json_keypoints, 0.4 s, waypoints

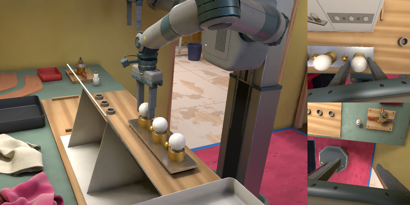R 335 -458 303, 0 0 -100, 0 -100 0, 128. L 496 140 89, 0 0 -100, 21 -98 0, 62. Base. Camera 895 1105 567, -37 -84 -39, -92 39 4
{"right": {"points": [335.3, -457.7, 422.6, 335.1, -383.5, 302.7, 335.2, -531.5, 302.5]}, "left": {"points": [496.1, 139.5, 209.2, 504.0, 99.7, 89.1, 487.3, 179.4, 89.2]}, "base": [0.0, 0.0, 0.000]}

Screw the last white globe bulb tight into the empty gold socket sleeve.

{"right": {"points": [335.2, -457.6, 422.5, 335.0, -383.6, 302.5, 335.1, -531.6, 302.4]}, "left": {"points": [495.8, 139.3, 209.0, 533.4, 124.3, 88.9, 457.8, 154.7, 89.1]}}
